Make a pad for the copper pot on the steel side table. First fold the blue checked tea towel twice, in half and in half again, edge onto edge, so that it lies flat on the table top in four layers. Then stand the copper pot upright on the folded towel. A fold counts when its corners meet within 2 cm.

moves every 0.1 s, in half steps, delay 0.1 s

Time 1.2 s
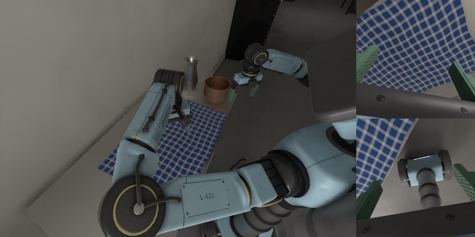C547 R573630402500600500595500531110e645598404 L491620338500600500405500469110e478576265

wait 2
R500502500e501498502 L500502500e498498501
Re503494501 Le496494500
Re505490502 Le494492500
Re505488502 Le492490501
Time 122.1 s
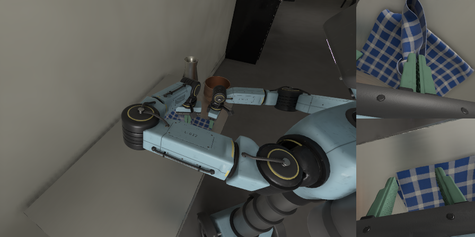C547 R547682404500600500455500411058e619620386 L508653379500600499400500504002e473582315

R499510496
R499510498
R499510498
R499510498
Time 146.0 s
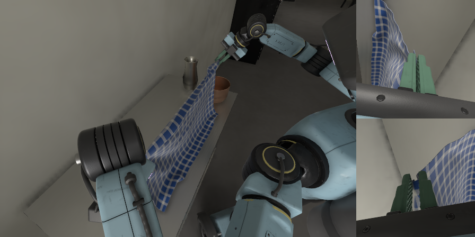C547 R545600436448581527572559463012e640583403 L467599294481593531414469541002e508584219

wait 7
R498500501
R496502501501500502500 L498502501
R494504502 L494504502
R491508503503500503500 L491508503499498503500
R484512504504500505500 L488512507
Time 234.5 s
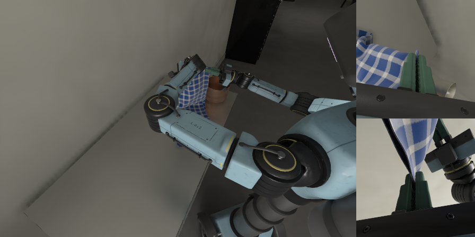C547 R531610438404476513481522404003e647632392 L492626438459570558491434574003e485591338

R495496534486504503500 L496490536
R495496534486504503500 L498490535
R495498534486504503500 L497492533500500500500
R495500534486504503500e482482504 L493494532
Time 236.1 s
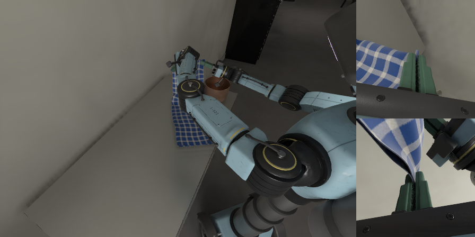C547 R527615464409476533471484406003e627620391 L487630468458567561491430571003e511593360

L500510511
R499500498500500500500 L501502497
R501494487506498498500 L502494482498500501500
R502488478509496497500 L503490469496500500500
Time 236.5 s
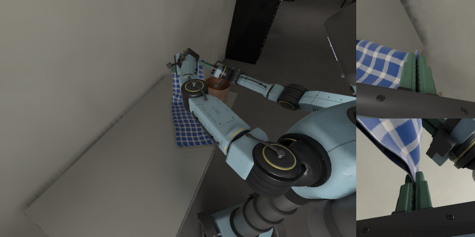C547 R527615464409476533470484406003e627620391 L487631468458567561491430571003e510594360

R504482471512494498500 L503488463495500498500
R508482469514494497500 L504490458495500498500
R506486470514494497500 L504492460496500500500
R507486472514496497500 L505492462496500500500e465490475
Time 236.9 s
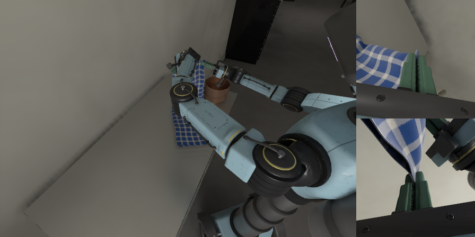C547 R528611458407476527474494404003e634624392 L488628459458569559490432573003e500593353

R505490473512496498500 L504494464
R505492473512496498500 L504494464
R504492471512494498500 L505498468497500499500
R504492471512494498500 L506498470
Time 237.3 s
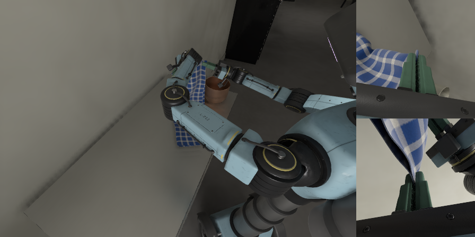C547 R529610451406475522476503403003e639627393 L489627452458570558490434574003e494592348

R505494473512496498500 L509498471
R505496473512496498500 L506498470
R503498469512496498500 L506502470
R503500469514496497500 L504506471
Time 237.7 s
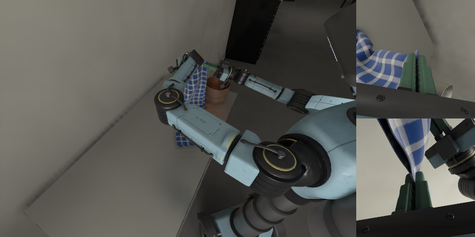C547 R530609445405476517479512403003e643629393 L491627445458571557490434574003e489592343

R505504468514496497500 L505506473
R508506469512496498500 L506504475
R506508475510498498500 L504504477
R502506478510498498500 L504504482
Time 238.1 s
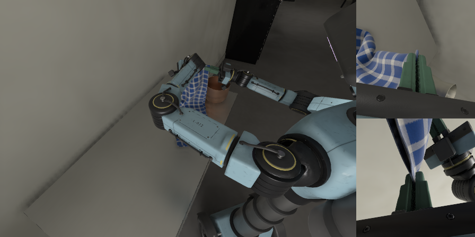C547 R531610439404476513482521404003e647631392 L492628440458571557490434574003e486593339

R501504485 L501504487
R500502489504498499500 L499502492
R500502496
hold
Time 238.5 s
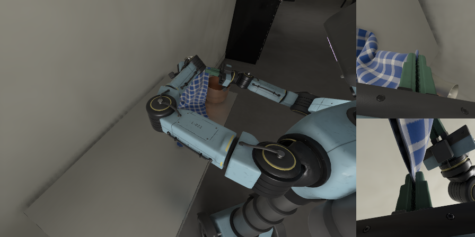C547 R531610436403476511483524405003e648632392 L492628438458571557490434574003e485593338

hold
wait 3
R500502496 L499504498
R501506491502500499500 L500506494
R501512485506498500500 L500510487
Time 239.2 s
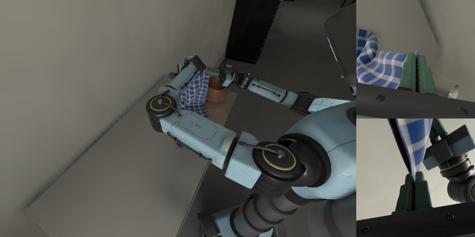C547 R531611436403477511483525405003e649633392 L492629437458571557490434574003e485593337

R501514478508498499500 L503514484
R503518473508498499500 L503520480
R504524471510496498500 L502522476e487502483
R505530466510496498500e510520488 L500524472
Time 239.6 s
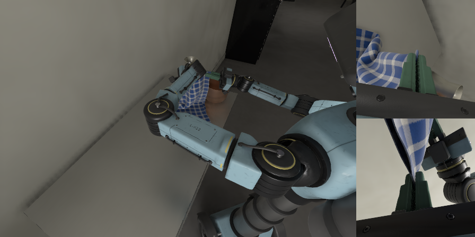C547 R532615430403477508485531406003e650637390 L492633433458571557490434574003e482594334

R502532465510496498500 L500524470
R502530465512496498500 L502522470502500499500
R502536465510496498500 L502528470
R502532465511496500500 L502524471
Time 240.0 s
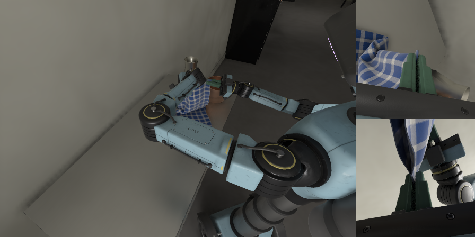C547 R532622423403478503488539409003e652641386 L493638426458570558490433574003e479596329

R502534465510496498500 L502526471503500501500
R503536469510496498500 L502530470
R504536471510496498500 L503534467
R503536473508496499500 L503534467503500501500
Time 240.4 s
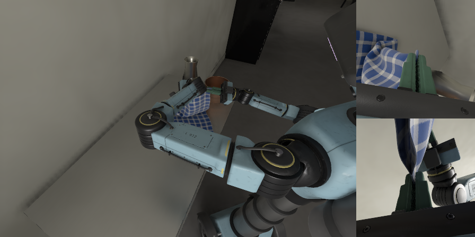C547 R533630416402479499491546411003e653646382 L493645420458569559490432573003e477599324

R503534473508496499500 L503534469
R504536471508496499500 L503532469502500499500
R505536468511496500500 L503532469502500499500
R505536468511496500500 L502530470
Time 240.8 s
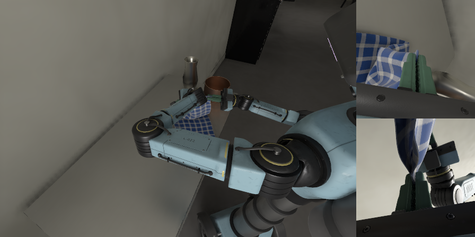C547 R534638409402479495493551415003e654650377 L494652413458568560491431572003e475602319

R506538470510496498500 L503530469502500499500
R505538473508496499500 L506528470
R506536475508496499500 L507528472503500501500
R505534473508498499500 L504526475
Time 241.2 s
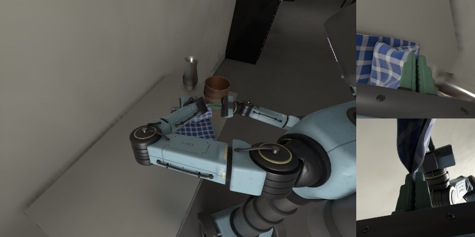C547 R535646403402480491496557418003e654654373 L495658406458567561491430571003e474605315

R506532475508498499500 L502526476
R506528476509496501500 L502522478
R506526483506496500500 L504518482
R504518488504498499500 L502512489
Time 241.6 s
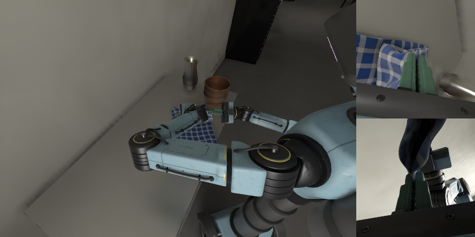C547 R536652398403481488498562421003e655656369 L496663402458567561491430571003e474606312

R502512493504500499500 L501508491
R500506496
hold
hold
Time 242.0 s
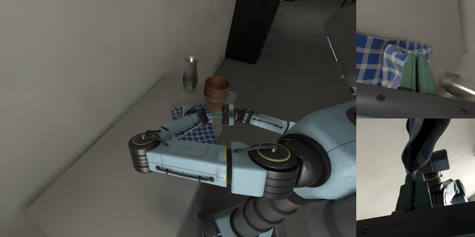C547 R537654397403481487498563422003e655657368 L496664400458567561491430571003e474607311

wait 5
R501496502 L501498502
R501492504498500501500 L500494504
R501484508 L498486507
R499476513496502501500 L498482511
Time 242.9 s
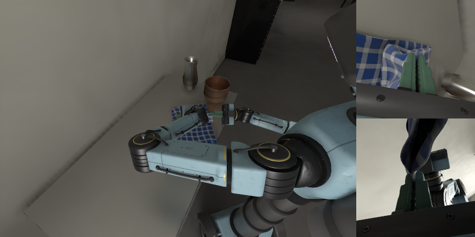C547 R537652398403481487498562422003e656656369 L496663401458567561491430571003e474606311

R497470516494502500500 L499476515
R499468520494502500500e505486524 L498470518
R498464524492502501500 L495466521
R496460525490502502500 L494466524
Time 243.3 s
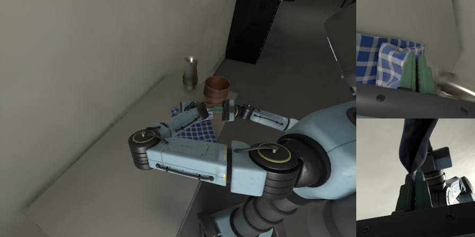C547 R537646402403480490497559419003e656654373 L495657405458567561491430571003e474604313

R495458527490504502500 L494464525
R496458529489504500500 L495464527
R497460531489504500500 L495462527
R495460532490504502500 L493462528498498501500
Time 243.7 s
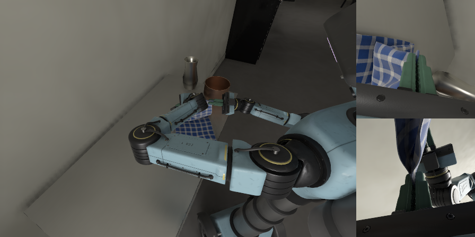C547 R536637408402479494494552415003e656650378 L494649410458567561491430571003e474602317

R495462532488504502500 L494460530
R497462531487504500500 L497460531499500498500
R498460535487506500500 L498460529
R497460537486506503500 L497464527498500501500e508478521
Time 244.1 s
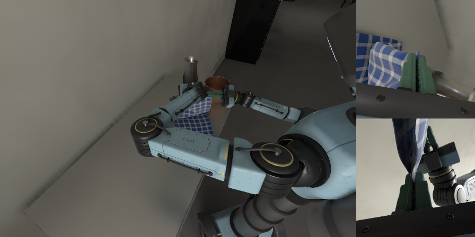C547 R535628415402478498491545411003e655645383 L493641417458568560490431572003e476598321

R497462537486506503500e495476521 L494464530498500501500
R497464537485506501500 L495466534
R495470538485506501500 L495470534497500499500
R495466538486504503500 L495466534
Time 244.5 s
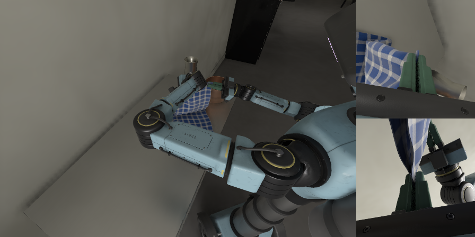C547 R534621423403477505487535407003e654640388 L492633423458569559490432573003e478595327

R495474538486504503500 L495472534
R495478538486506503500 L495478538e517484530
R494484541485506501500e484484510 L494482543500500500500
R492482541485504501500 L494482543498500501500e521488533
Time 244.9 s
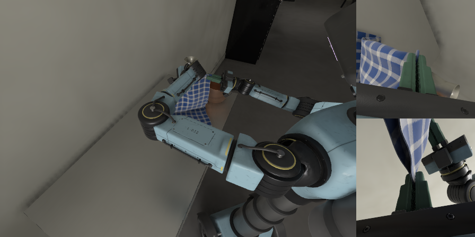C547 R533615431404476511483525405003e650635390 L491627431458569558490433573003e482592333

R492486543484504504500 L496486542
R493478545485504506500 L495478544
R493488545486506503500 L496488540
R492488543486506503500 L496488540500500500500
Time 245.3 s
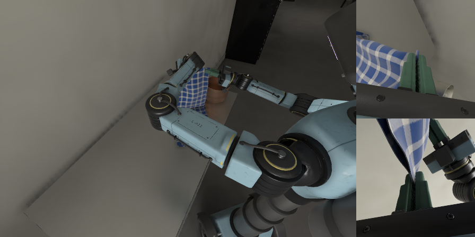C547 R531611441405475516480513403003e645632391 L490624441458570557490434574003e487590340

R492494543486506503500 L494494543
R492498541486504503500 L494498543
R494502541484504504500 L495504544
R497506539484506504500 L496508546503500501500
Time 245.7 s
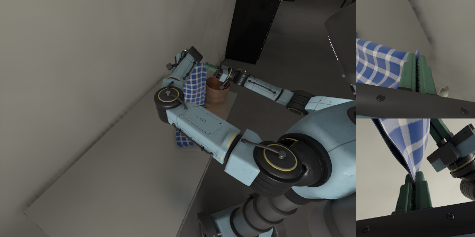C547 R529610450406475522477503403003e639628392 L488623450458571557490434574003e493590347

R496508540486506503500 L496510548
R493510539486506503500 L495510551504500500500
R493512534486506503500 L493514550504500500500
R495514532486506503500 L493516545504500500500
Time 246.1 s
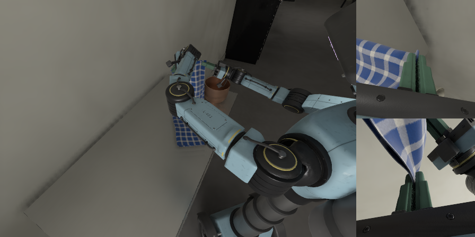C547 R528612459407475529473491404003e632624391 L487625461458569559490432573003e503591355

R495516527489506504500 L495518538504500500500
R496518525491506503500 L495522534507500502500
R495520521491506503500 L497524531507500502500
R495522517491506503500 L498522529507500502500
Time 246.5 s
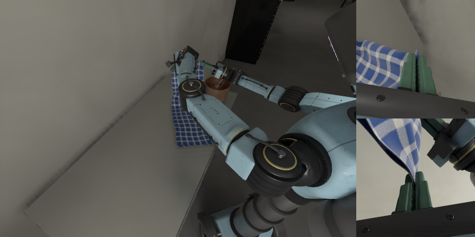C547 R527616464409475534469483406003e625620390 L486630469458567561491430571003e513593361

R498522511 L498520524507500502500
R499516509496504500500e487490499 L497518516
R500512504496504500500 L497512510504500500500
R501508504496502501500 L500506506
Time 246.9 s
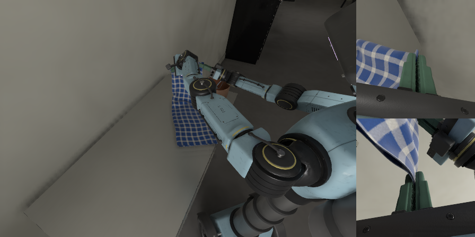C547 R527620467411476538466478408003e622618389 L486634473457564563491427568003e521595365

hold
R497500499
hold
R500500500
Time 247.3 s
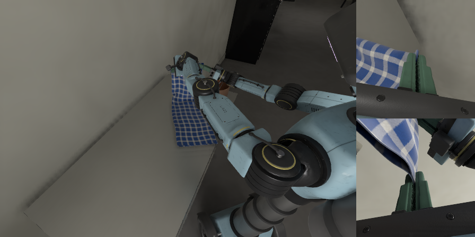C547 R527621467411476539466477409003e621617388 L486635474457564564491426567003e523595365

hold
hold
hold
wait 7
R499498498502500499500 L499498498
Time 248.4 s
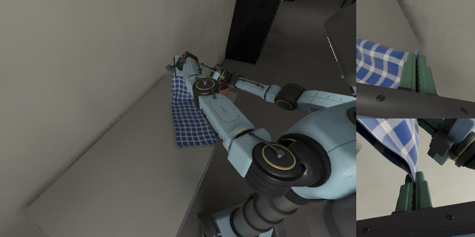C547 R527621467411476539466477409003e621617389 L486634474457564564491426567003e522595365

R498494494502498499500 L499496492498500501500
R497490491504498499500 L496492484496500500500
R494486485508496497500 L496488478495500498500
R494484479509494497500 L496486472495500498500
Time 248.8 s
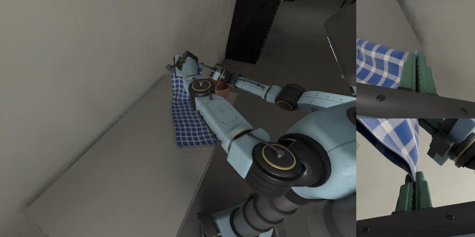C547 R526619465410476537467480408003e623620389 L485633472457565563491428569003e515595362

R495484474509494497500 L496486465494500500500
R493482470511494496500 L494488462494500500500e447486471
R492484471514494497500 L494490460493500498500
R493486470514494497500 L495490457
